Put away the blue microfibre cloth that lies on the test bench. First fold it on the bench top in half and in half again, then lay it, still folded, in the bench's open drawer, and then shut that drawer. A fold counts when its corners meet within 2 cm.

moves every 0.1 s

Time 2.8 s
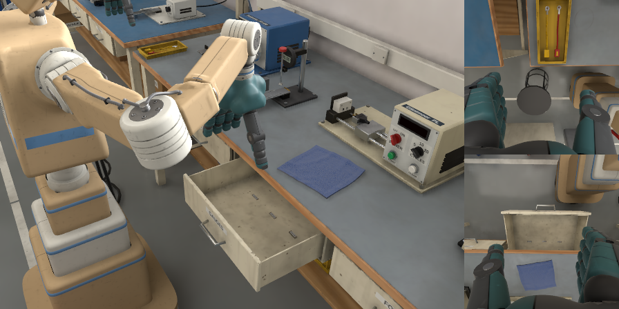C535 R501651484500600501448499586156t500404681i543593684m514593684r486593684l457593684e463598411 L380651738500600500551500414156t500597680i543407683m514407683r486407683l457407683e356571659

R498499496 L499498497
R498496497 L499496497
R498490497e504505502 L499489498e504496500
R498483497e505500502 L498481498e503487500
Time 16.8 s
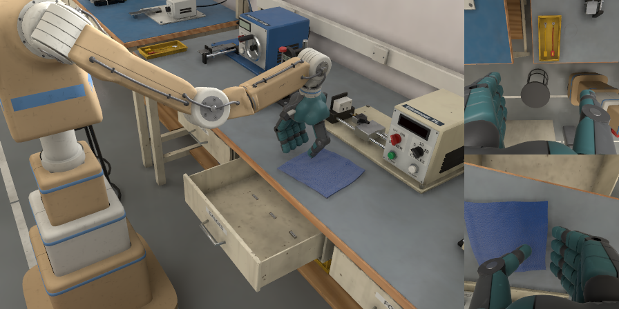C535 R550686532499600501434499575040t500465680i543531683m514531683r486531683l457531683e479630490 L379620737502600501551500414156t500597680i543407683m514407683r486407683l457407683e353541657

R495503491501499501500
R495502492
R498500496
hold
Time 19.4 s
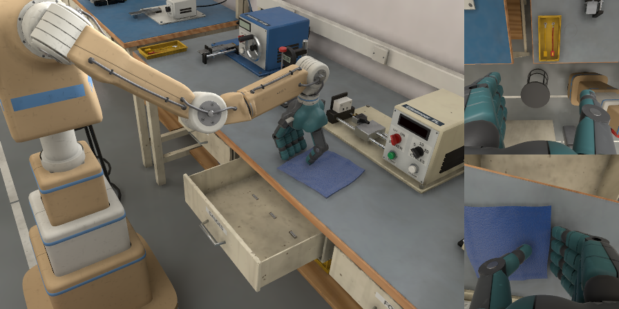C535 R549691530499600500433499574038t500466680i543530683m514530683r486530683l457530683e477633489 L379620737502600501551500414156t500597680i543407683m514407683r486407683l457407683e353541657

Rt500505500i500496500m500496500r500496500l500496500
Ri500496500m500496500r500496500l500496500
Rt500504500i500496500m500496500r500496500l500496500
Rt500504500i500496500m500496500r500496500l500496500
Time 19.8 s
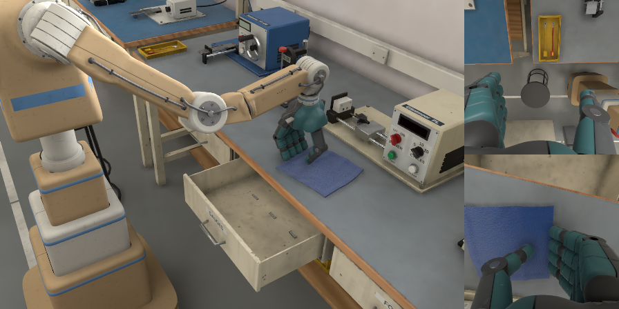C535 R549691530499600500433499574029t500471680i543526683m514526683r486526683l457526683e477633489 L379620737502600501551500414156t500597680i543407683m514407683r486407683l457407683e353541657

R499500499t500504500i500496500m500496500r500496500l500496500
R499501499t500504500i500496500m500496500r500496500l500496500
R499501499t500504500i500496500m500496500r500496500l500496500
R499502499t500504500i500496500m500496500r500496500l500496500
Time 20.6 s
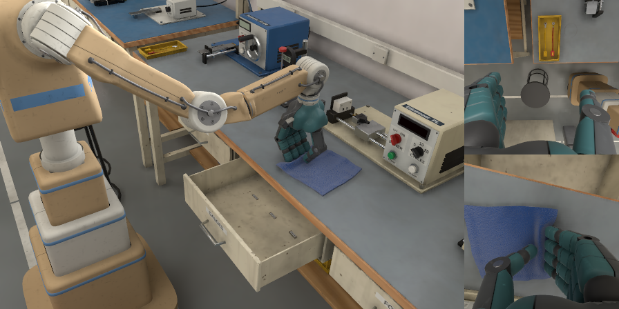C535 R550691530500600500433499574013t500478679i543516683m514516683r486516683l457516683e477633489 L379620737502600501551500414156t500597680i543407683m514407683r486407683l457407683e353541657

R498502498t500503501i500496501m500496501r500496501l500496501
Rt500503501i500496500m500496500r500496500l500496500
Rt500504501i500494500m500494500r500494500l500494500
Ri500494500m500494500r500494500l500494500
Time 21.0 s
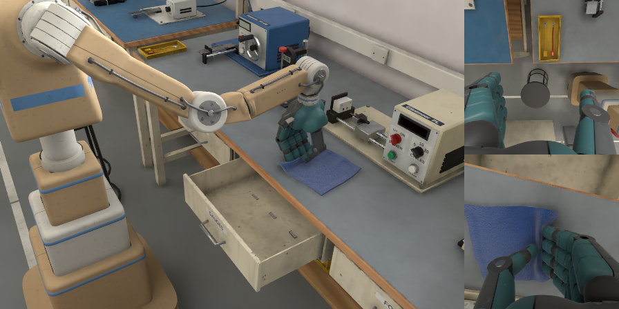C535 R550691530500600500433500574005t500481680i543512684m514512684r486512684l457512684e477633489 L379620737502600501551500414156t500597680i543407683m514407683r486407683l457407683e353541657

Rt500499500i500495500m500495500r500495500l500495500
R498502499t500499500i500494500m500494500r500494500l500494500
Rt500506498i500497499m500497499r500497499l500497499
Rt500515494i500494497m500494497r500494497l500494497
Rt500524489i500491495m500491495r500491495l500491495
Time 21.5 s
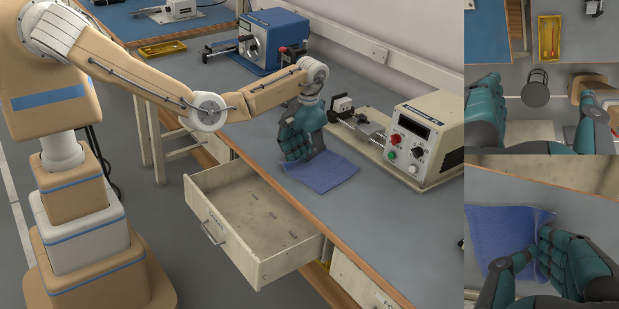C535 R550691530499600500433499574000t500483679i543506683m514506683r486506683l457506683e477633489 L379620737502600501551500414156t500597680i543407683m514407683r486407683l457407683e353541657

R498501498t500525488i500490495m500490495r500490495l500490495
hold
hold
R500490497501500499500
R501481494502500498500
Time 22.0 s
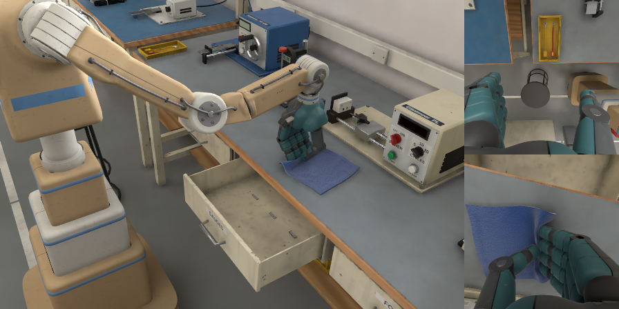C535 R550689530501600501433499574000t500483679i543505683m514505683r486505683l457505683e477633489 L379620737502600501551500414156t500597680i543407683m514407683r486407683l457407683e353541657

R507473489502500497500
R511471484501500497500
R516475481501500498500
R516483479
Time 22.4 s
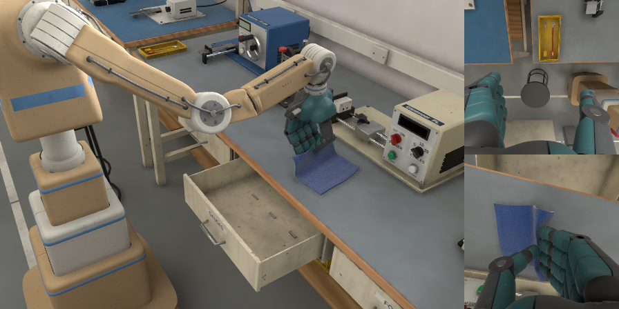C535 R555679523504600503433501574000t500483679i543505683m514505683r486505683l457505683e480630483 L379620737503600501551500414156t500597680i543407683m514407683r486407683l457407683e353540657

R514489483
R510492487
R505495493
R501497497
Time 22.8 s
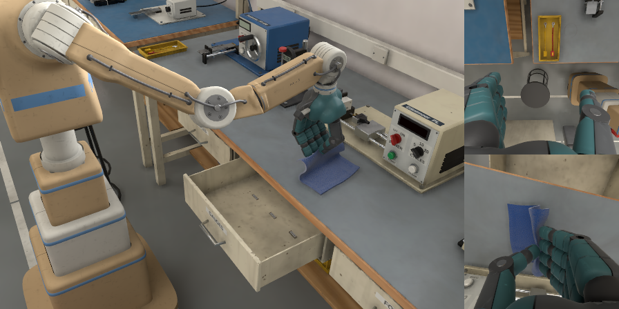C535 R559677519504600503433500574000t500483679i543505683m514505683r486505683l457505683e483625481 L379620737502600501551500414156t500597680i543407683m514407683r486407683l457407683e353541657

R499499499500500499500
hold
hold
hold
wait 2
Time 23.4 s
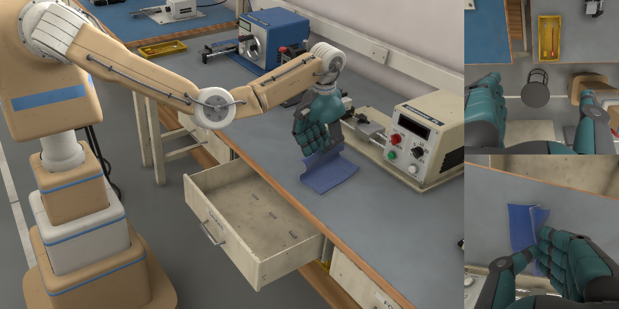C535 R559677519504600503433501574000t500483679i543505683m514505683r486505683l457505683e482626481 L379620737502600501551500414156t500597680i543407683m514407683r486407683l457407683e353541657

R502504496
R505511494
R507515492500501500500
R506516493
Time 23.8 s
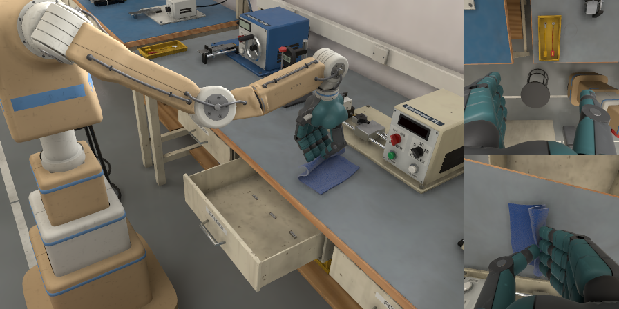C535 R561681517504600503433501574000t500483679i543505683m514505683r486505683l457505683e483625482 L379620737502600501551500414156t500597680i543407683m514407683r486407683l457407683e353541657

R504514494
R502510495
hold
hold
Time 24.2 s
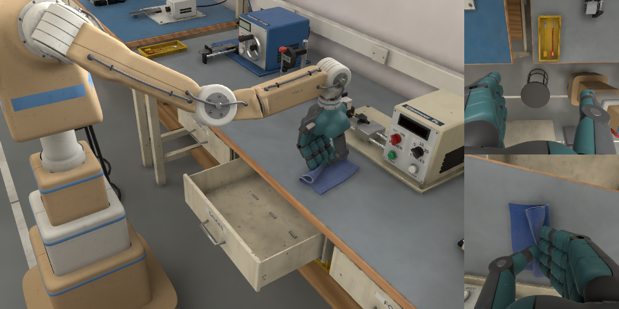C535 R563686516504600503433501575000t500483679i543505683m514505683r486505683l457505683e483625482 L379620737502600501551500414156t500597680i543407683m514407683r486407683l457407683e353541657

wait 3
R499499498
hold
Rt500519491i500496497m500496497r500496497l500496497
Rt500501498i500511500m500511500r500511500l500511500
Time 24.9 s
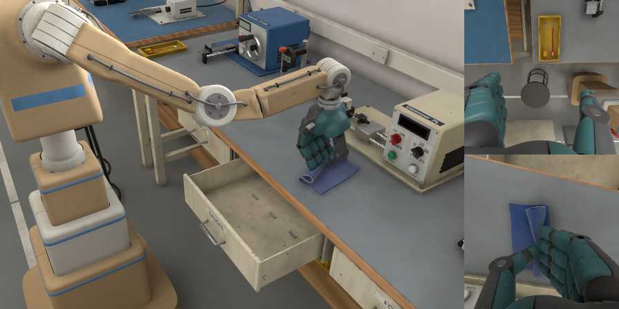C535 R563686516504600503433501575000t500484679i543507683m514507683r486507683l457506683e483625482 L379620737502600501551500414156t500597680i543407683m514407683r486407683l457407683e353541657

Rt500483501i500526501m500526501r500526501l500526501
Rt500476502i500522501m500522501r500522501l500522501
Rt500477502i500516500m500517500r500517500l500516500
Ri500511500m500512500r500511500l500511500
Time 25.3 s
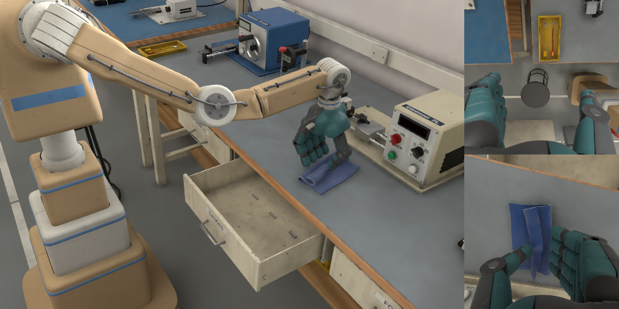C535 R563686516504600503433501575038t500466680i543530684m514530684r486530684l457530684e483625482 L379620737502600501551500414156t500597680i543407683m514407683r486407683l457407683e353541657

Rm500508500
Rt500496500m500505500
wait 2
R499499498
R500499497
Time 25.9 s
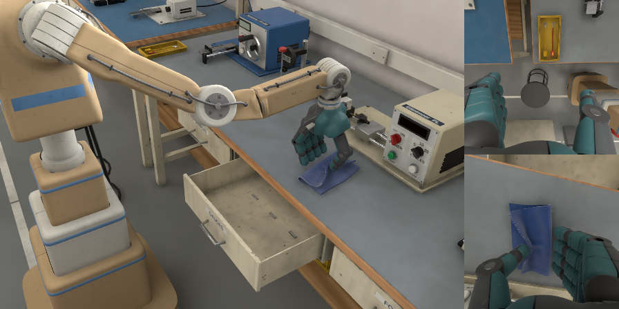C535 R563686516504600503433501575049t500461680i543536684m514536684r486536684l457536684e483625482 L379620737502600501551500414156t500597680i543407683m514407683r486407683l457407683e353541657

R504498493499500498500
R508497488495500495500
R511497484493501494500
R513498483493501493500
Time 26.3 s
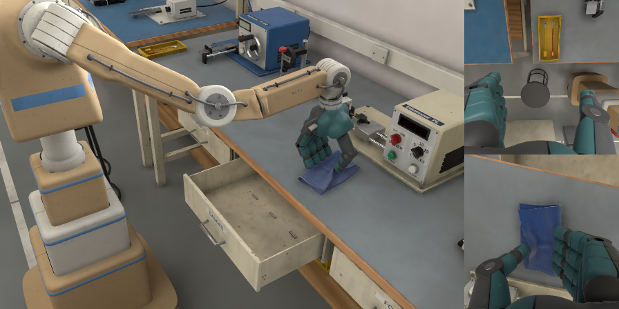C535 R567686511510599497434509574050t500461680i543536684m514536684r486536684l457536684e483625482 L379620737502600501551500414156t500597680i543407683m514407683r486407683l457407683e353541657

R514498481494500493500
R514498481497500494500
R515498480499500495500
R514498480500500496500
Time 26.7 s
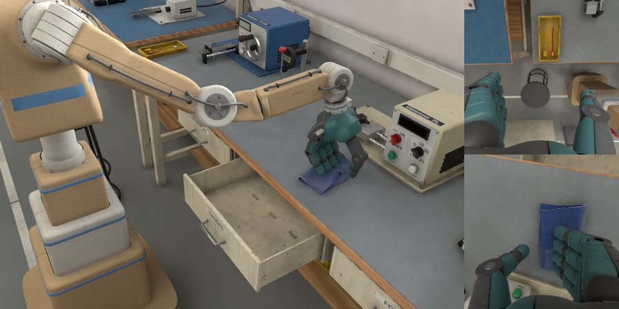C535 R573686504518598491435519574050t500461680i543536684m514536684r486536684l457536684e483624480 L379620737502600501551500414156t500597680i543407683m514407683r486407683l457407683e353541657

R510494482503505497500
R504489487506512499500
R498485489508519501500
R494484490509525502500
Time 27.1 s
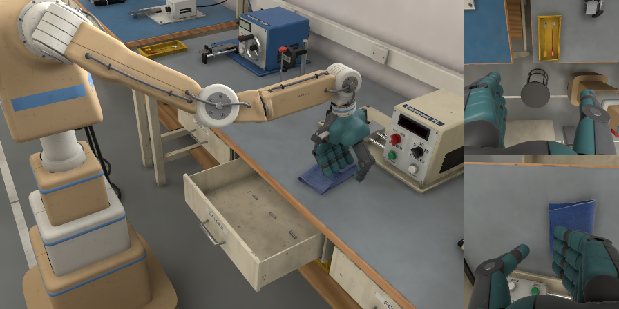C535 R576682498518598495448514585050t500461680i543536684m514536684r486536684l457536684e485622475 L379620737502600501551500414156t500597680i543407683m514407683r486407683l457407683e353541657

R486489492508529502500
R478496497506530503500
R473500500505530503500
R473501501505530504500
